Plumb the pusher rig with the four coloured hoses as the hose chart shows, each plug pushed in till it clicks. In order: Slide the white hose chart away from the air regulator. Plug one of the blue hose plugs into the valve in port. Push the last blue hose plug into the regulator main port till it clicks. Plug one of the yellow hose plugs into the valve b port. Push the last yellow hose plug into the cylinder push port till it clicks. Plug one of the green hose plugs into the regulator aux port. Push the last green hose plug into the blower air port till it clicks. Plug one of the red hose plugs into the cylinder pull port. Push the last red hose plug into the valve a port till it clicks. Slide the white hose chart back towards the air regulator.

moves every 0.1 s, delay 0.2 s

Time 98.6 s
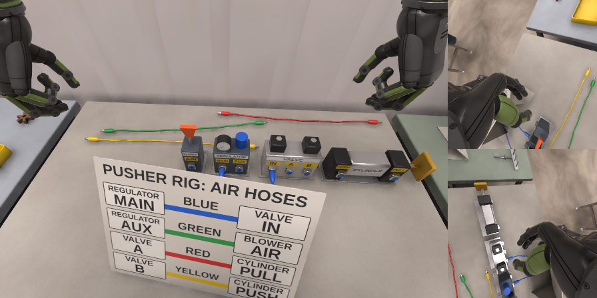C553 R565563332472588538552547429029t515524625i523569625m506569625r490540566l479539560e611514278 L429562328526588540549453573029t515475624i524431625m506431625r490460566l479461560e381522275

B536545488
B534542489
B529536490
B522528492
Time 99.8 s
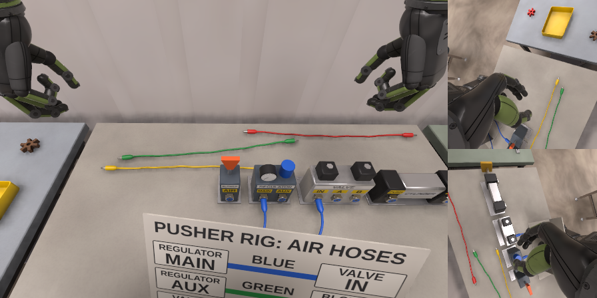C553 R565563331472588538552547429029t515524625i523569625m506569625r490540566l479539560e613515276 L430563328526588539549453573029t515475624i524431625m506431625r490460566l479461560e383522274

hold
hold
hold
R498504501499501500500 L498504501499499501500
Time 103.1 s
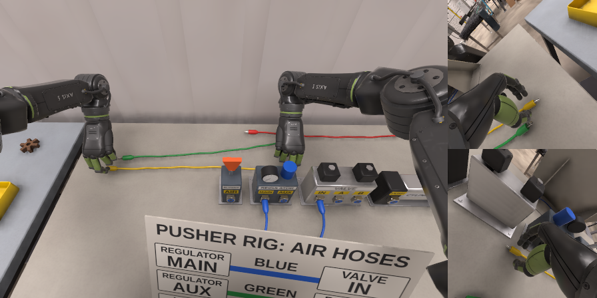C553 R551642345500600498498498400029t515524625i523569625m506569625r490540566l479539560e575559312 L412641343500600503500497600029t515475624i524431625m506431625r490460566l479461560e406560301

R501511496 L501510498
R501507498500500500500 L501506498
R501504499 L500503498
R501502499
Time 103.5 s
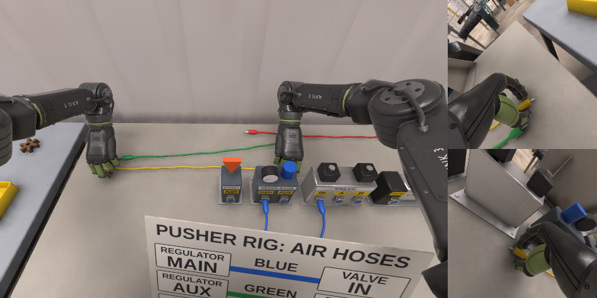C553 R551648343500600494497494400029t515525624i523569625m506569625r490540566l479539560e573563312 L412646343500600503500497600029t515475624i524431625m506431625r490460566l479461560e407564301

L501500499
Rt501505500i500496500m500495500 Lt500495500i500504500m500505500
hold
Ri500496500m500495500 Lt500495500i500504500
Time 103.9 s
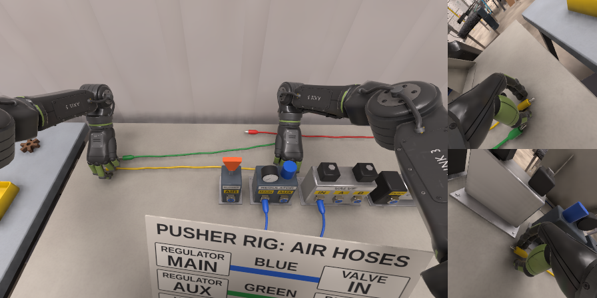C553 R551648344500600495497495400027t514526624i523568625m506568625r490540566l479539560e573564313 L412647343500600503500497600028t515475624i524432625m506432625r490460566l479461560e407564302

Rt500505500i500496500m500495500 Lt500496500i500504500m500505500
Rt500505500i500496500m500495500 Lt500496500i500504500m500505500
Rt500505500i500496500m500495500 Lt500496500i500505500m500505500
Rt500506500i500495500m500495500 Lt500496500i500505500m500505500
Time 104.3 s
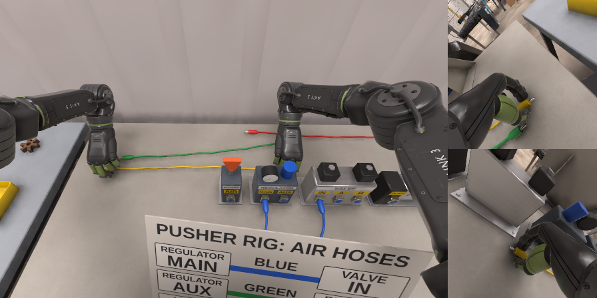C553 R551648344500600495497495400018t515529625i523562625m506561625r490540566l479539560e573564313 L412647343500600503500497600016t515469624i524436625m506439625r490460566l479461560e407564302

Rt501507499i500495500m500495500 Lt500501500i500505500m500499500
Rt501502499i500495500m500500499 Li500505500m500499500
Rm500500499 Lt500494498i499502499m500503499
Rt501512497i499497499m500495498r500500499l500500499 Lt501484495i499504498m499508497r500500498l500500498
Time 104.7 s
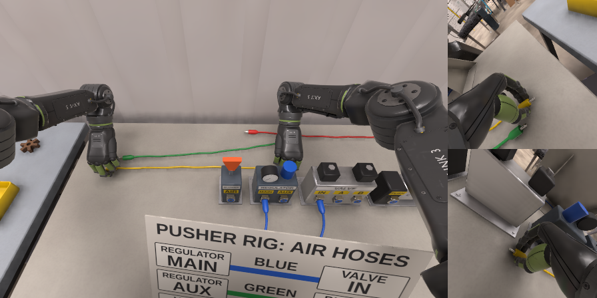C553 R551648344500600495497495400013t515530625i524557626m506559626r490540566l479539560e573564313 L412647343500600503500497600014t515469625i524441626m507439625r490460566l479461560e407564302

Rt502520494i499494497m499491496r500500497l500500497 Lt502477493i498508497m499511496r500500497l501500497
Rt503526491i498491496m499488495 Lt502477492i498509496m499511495
Rt503524492i498490496r500500497 Lt502479492i498510496r500500497l501499497
Rr500500497l501501498 Lr500500497
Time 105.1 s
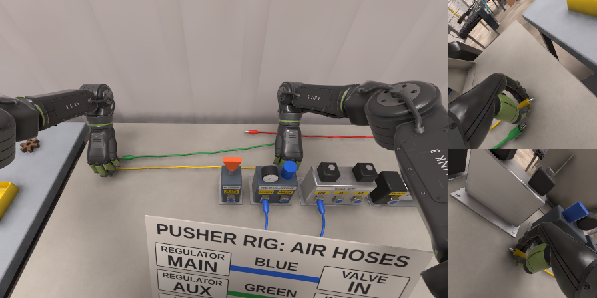C553 R551648344500600495497495400010t515532624i524557625m506558625r490540564l479540557e573564312 L412647343500600503500497600010t515466624i524440625m506441625r490460563l479461557e407564302

R501501497499500500500l501501498 Ll500500498
Rr500500497l501501498 Lr500500497l500500498
R500500497r500500497l500500498 L501498499
R500495497500499500500 L501494499501501500500r500499497l500499498
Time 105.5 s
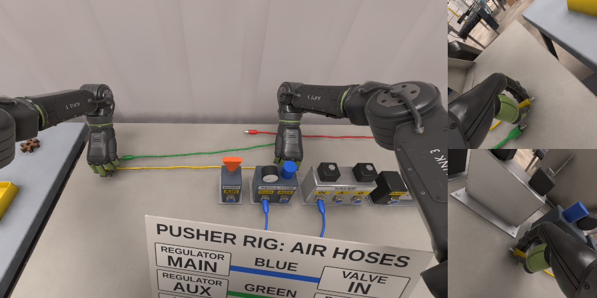C553 R551648344500600495497495400010t515532624i523557625m506558625r490540561l479540555e573564312 L412647343500600503500497600010t515466624i524440625m506441625r490460560l479460555e407564302

R500488497502499499500t502523492r500501497l500500498 L502487499502501501500
R499476498504498498500 L502476498503502502500
R499466497505497498500 L503466497504503502500r500499498l500499498
R498456497506496497500r500501498l500501498e509462498 L503457497505503503500e486469493
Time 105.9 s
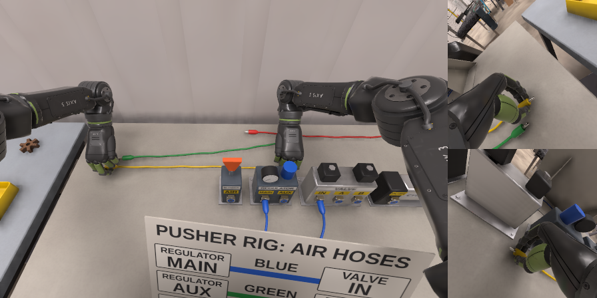C553 R551643343501600497499497400010t515533624i523558625m506558625r490541558l479541553e576558312 L412641343499600506502494600010t515465624i524440625m506441625r490459558l479459553e404559300

R497448497507495497500e508457496 L504450498506504503500e488465491
R497445497508494497500e507458494 L504447498507505503500r499499499
R498445497508494496500t502522492r499502499 L504446498506504503500
R498445497508494497500 L504446498506504503500
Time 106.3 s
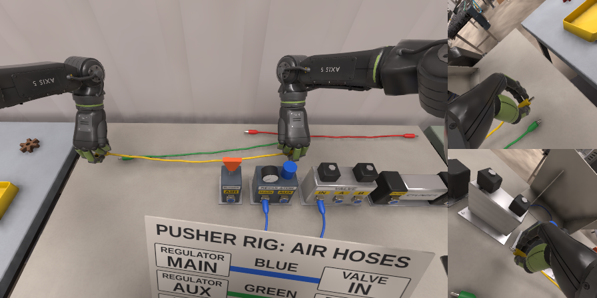C553 R549621343506599509507508401010t515533624i523558625m506558625r490542556l478542551e581539310 L413621343495599516509485598010t515466624i524440625m506441625r490458556l478458551e397544295

R498445497508494497500 L505446498507505503500
R500446496508494497500 L507447497507505503500t501483494r500499500
R502448494508494497500 L509449494507505503500
R506449492508494497500e507469481 L514450491507505503500
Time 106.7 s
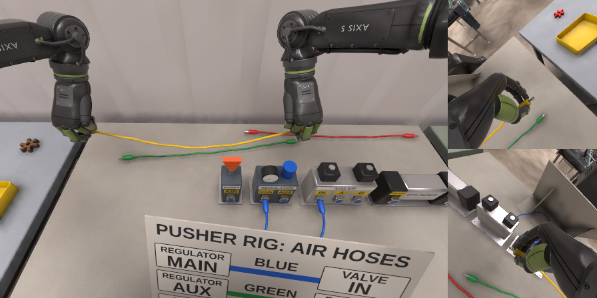C553 R549597343509597522517520404010t515533624i523558625m506558625r490543555l478542551e585523304 L415597343492596527517475595007t515464623i523441624m506442625r490457556l478458551e393532289

R510451490508494498500e510470478 L518451489507505503500e502475490
R513453488509493498500 L523452486507505503500e504475491
R516455486509493498500 L526453484507506502500e507471490
R517456485508493498500 L527454483507506502500e510468488
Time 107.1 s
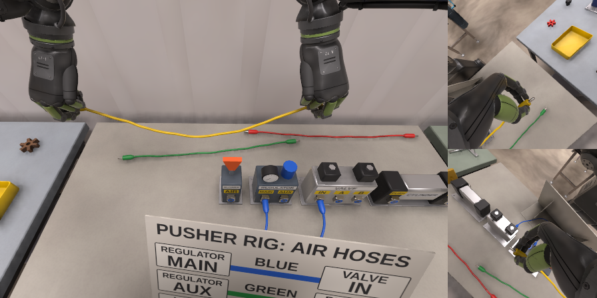C553 R553573339509592538529534410010t515533624i523558625m506558625r490543555l478542551e590510294 L424573338490591540527464589008t515464624i523442624m506442625r490457556l478458551e393522284

R517457485508493498500 L526456483507505502500e513467487
R514463487507494499500 L522463485505504502500e514471488
R511469490506496499500 L518469488504504501500e511478491
R508479493504497499500 L512478492503503501500
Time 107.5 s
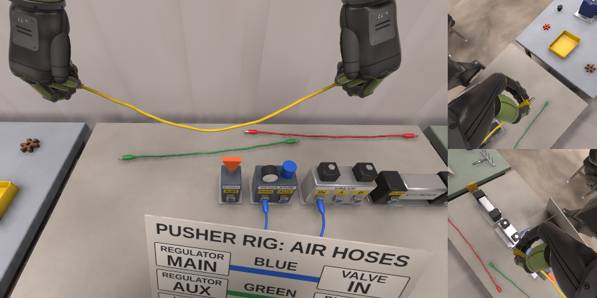C553 R558557334507588548537542417010t515533624i523558625m506558625r490543555l478542551e597503282 L433557332491587548534457584008t515465624i523442624m506442625r490457556l478458551e397507278

R504487496502498499500 L507487495502502500500
R502493498501499499500 L503494497501501500500t502480493i499508498
hold
hold
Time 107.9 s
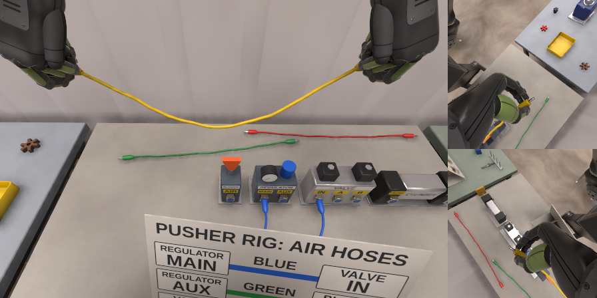C553 R561551333506585552540545420010t515533624i523558625m506558625r490543555l478542551e600501278 L437551330492585551537455581009t515466624i524441625m506442625r490457556l478458551e399504276

hold
Rt501522493i499489496
hold
hold
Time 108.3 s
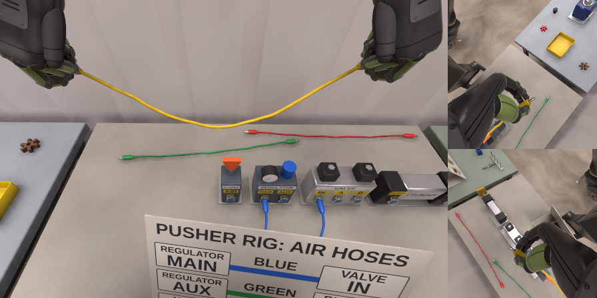C553 R561551333506585552540545421010t515533624i523557625m506558625r490543555l478542551e600501278 L437551330492585552537455581008t515465624i524441625m506442625r490457556l478458551e399504276

B499494495
B497484486
B495472477
L509497498 B493462468
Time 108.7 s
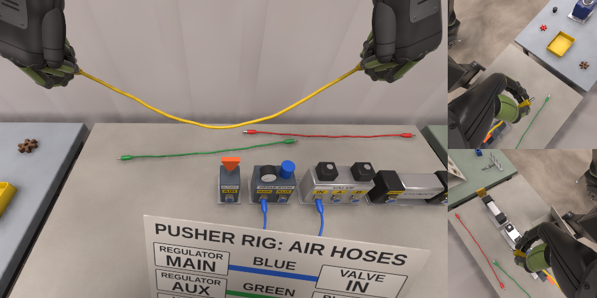C553 R561550332507585552541545420010t514532625i524557625m506558626r490543555l478542551e602501278 L437551330492585551537455581009t515465624i524441625m506441625r490457556l478458551e402504276

B490453461
B489448456
B488445453
Lm499512494 B488445453
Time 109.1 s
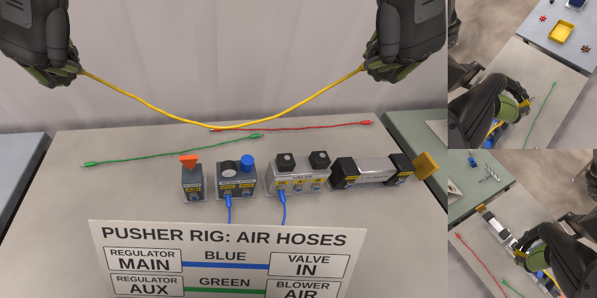C553 R562551332506585552540545420010t514532625i524557625m506558626r490543555l478542551e601502277 L438551330492585551538455581010t515466624i524441625m506441625r490457556l478458551e400503276

B489447455
B490451458
B491458464
B493466471
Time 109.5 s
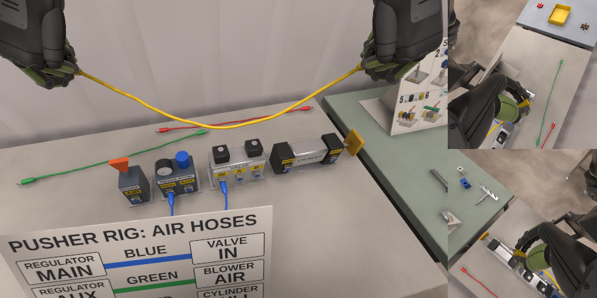C553 R561551332506585552540545421010t514532625i524557625m506558626r490543555l478542551e599501278 L437551330491585552537455581010t515466624i524441625m505441625r490457556l478458551e398504276

Rt503523492i497490496 B496477480
B498488490
hold
hold
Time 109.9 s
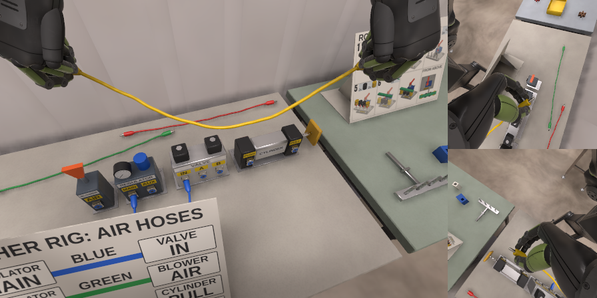C553 R560551333506585552540546421010t514532625i523557625m506558626r490543555l478542551e597501279 L436550330491585552538455581010t515466624i524441625m505441625r490457556l478458551e396504276

hold
hold
hold
hold
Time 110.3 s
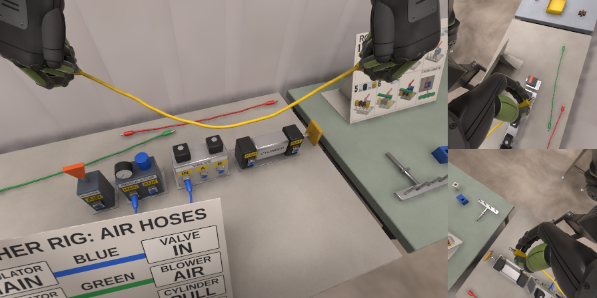C553 R561551333507585552540545420010t514532625i523557625m506558626r490543555l478542551e601501278 L437551330492585551537455581010t515466624i524441625m505441625r490457556l478458551e400504276

hold
hold
R498499499
hold
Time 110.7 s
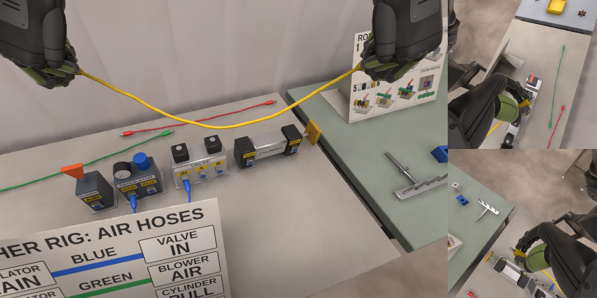C553 R561551333506585552540545421010t514532625i523557625m506558626r490543555l478542551e600501278 L437551330492585552537455581010t515466624i524441625m505441625r490457556l478458551e399504276

hold
R501499499 L501499498
R504500501500499500500t503528489i498487495m499486494 L505502499500501500500t502475489i498512495m500514492
R508502505500498500500t504529488i498486494m499486493 L509505500500502499500t503474489i497513495
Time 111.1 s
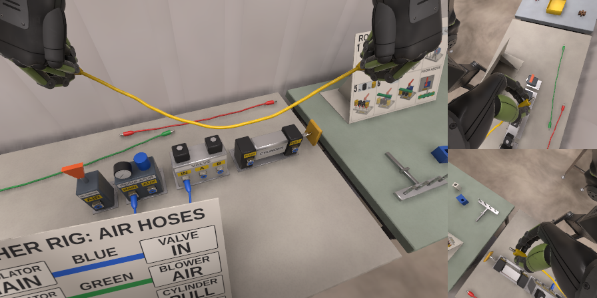C553 R561551333506585552540545421010t514532625i523557625m506558626r490543555l478542551e600501278 L437551330492585551537455581010t515466624i524441625m505441625r490457556l478458551e399504276

R514506511500497500500 L517511501500503499500t503473489m500515493
R519509516500496500500 L525516502499504498500m499514493
R526512521500494500500 L533521503499505497500
R531513525501492501500 L538526503499506497500
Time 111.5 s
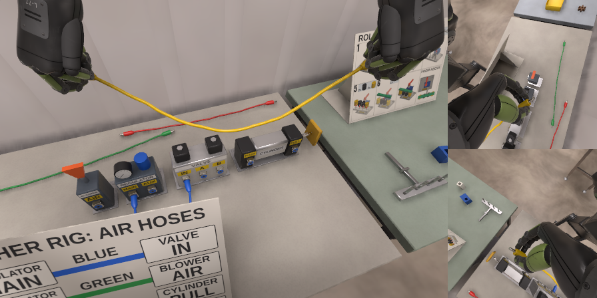C553 R567553338504585552544545422009t514533625i524557625m507558626r490543555l478542551e603504279 L444556331495586551540455580010t515466624i523441625m507441625r490457556l478458551e403504280

R534515527501491501500 L542529503499507497500
R535516528500492500500e507513504 L544529503499508496500e527506523
R534515529500492499500 L543529504499508496500e529507522
R533515529501491500500 L542530504499508496500
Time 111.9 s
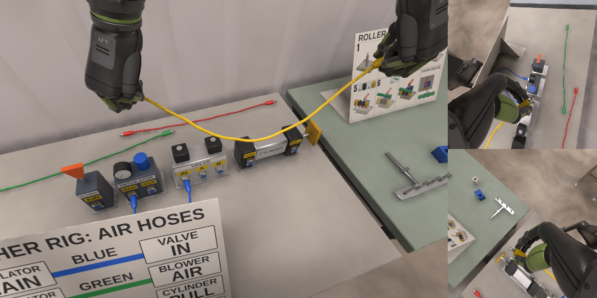C553 R581561350497586552553545428009t514533625i524557625m507558626r490543555l478542551e607511280 L463569333504587550546454576010t515466624i523441625m506441625r490457556l478458551e413507290

R533515530501491500500 L542530504498508496500
R533515530501491500500 L542530504498508497500
R528514527501492500500 L539530502498509497500
R521513524501492500500 L534531499498510497500
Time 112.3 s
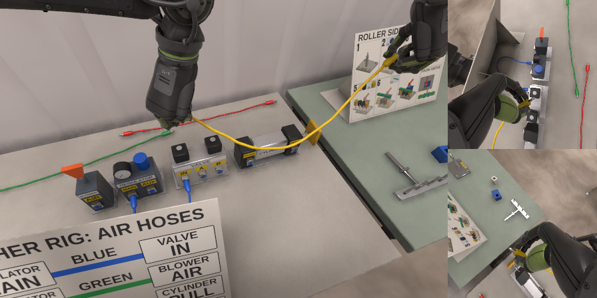C553 R598569365489586551563545437009t514533625i524557625m507558626r490543555l478542551e608517283 L485584335515588545554454571010t515466624i523441625m506441625r490457556l478458551e427513300

R510510521501493499500 L527532495497511497500
R499507518501494499500 L520533491495512497500
R488505514501494500500 L513536487494515498500
R480504511500494500500 L508538485494516499500e512521509
